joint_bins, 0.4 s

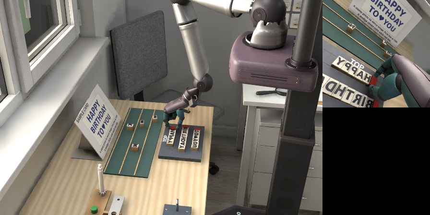R joints 23 90 2 112 -19 -56 -15, 380 -46 32, 0 0 -100, 99 11 0, 11, tips 15 29 124, 15 64 125, 7 45 62, -10 43 56, -22 42 51. Torso joints 915. Base. Camera 11 1352 986, 25 -82 -51, -96 -29 0

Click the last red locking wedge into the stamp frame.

129 129 127 126 125 129 128 0 128 128 128 128 128 128 128 128 128 128 128 128 128 128 128 128 128 128 128
